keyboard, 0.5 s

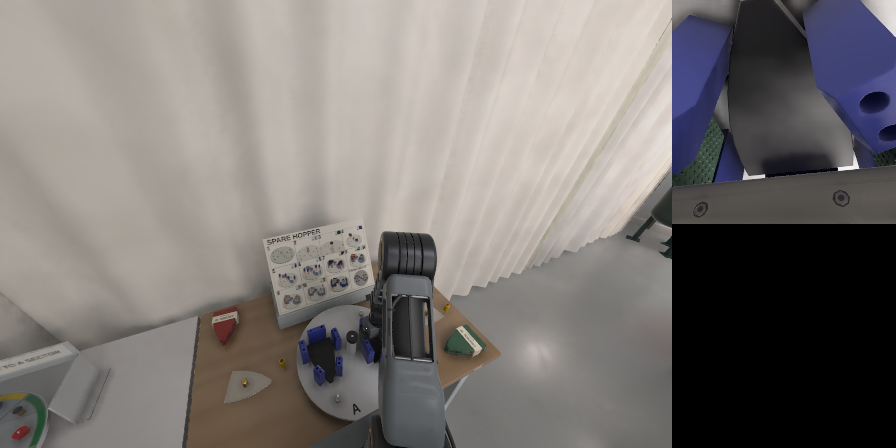R 145 782 467, 0 100 1, 92 0 38, 94. Base. Camera 1643, 0 54 84, 100 0 0

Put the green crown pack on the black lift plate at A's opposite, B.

> r32 s1
